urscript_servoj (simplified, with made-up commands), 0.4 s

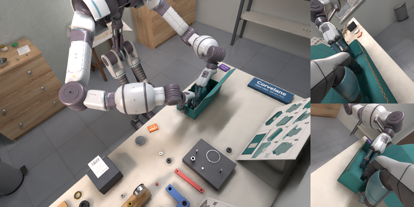R joints 76 49 -71 99 92 -56 -54, 667 -134 53, 14 1 -99, -1 100 0, 26, tips 22 36 152, 29 82 154, 6 83 154. L joints 48 26 -33 101 62 -80 -51, 654 47 22, 15 1 -99, -3 100 0, 100, tips 19 -2 155, 28 -122 155, 6 -122 155. Torso joints 512. Base. Camera 1032 -674 907, -49 41 -77, 73 68 -10
right: servoj([1.3216, 0.8561, -1.2354, 1.7323, 1.6095, -0.9831, -0.9447])
right: rq_move(198)
right: set_thumb([0.022, 0.036, 0.152])
right: set_index([0.029, 0.082, 0.154])
right: set_middle([0.006, 0.083, 0.154])
left: servoj([0.8428, 0.4478, -0.5839, 1.7565, 1.0858, -1.4042, -0.8944])
left: rq_move(42)
left: set_thumb([0.019, -0.002, 0.155])
left: set_index([0.028, -0.122, 0.155])
left: set_middle([0.006, -0.122, 0.155])
set_torso([0.512])
set_base([0.000, 0.000, 0.0000])

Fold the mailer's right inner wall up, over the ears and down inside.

right: servoj([1.3251, 0.8600, -1.2330, 1.7414, 1.6053, -0.9841, -0.9348])
right: rq_move(215)
right: set_thumb([0.022, 0.039, 0.152])
right: set_index([0.029, 0.075, 0.153])
right: set_middle([0.006, 0.080, 0.154])
left: servoj([0.8456, 0.4496, -0.5834, 1.7650, 1.0833, -1.4049, -0.8904])
left: rq_move(35)
left: set_thumb([0.022, 0.000, 0.155])
left: set_index([0.030, -0.122, 0.155])
left: set_middle([0.006, -0.123, 0.154])
set_torso([0.511])
set_base([0.000, 0.000, 0.0002])
